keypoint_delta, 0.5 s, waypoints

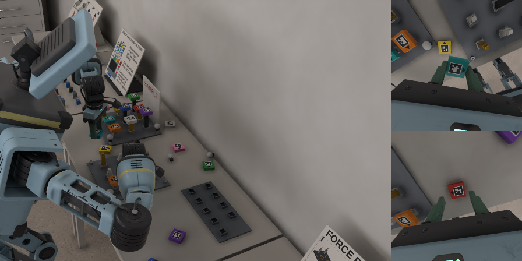R -144 1054 1138, 0 100 0, 35 0 -94, 57. L -331 994 1470, 0 100 0, -24 0 -97, 44. Base. Camera 1114, 3 55 84, 100 -6 0

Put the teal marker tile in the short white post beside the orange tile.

R500500500500500500500501500 L548488405473500522527500477 B500500500
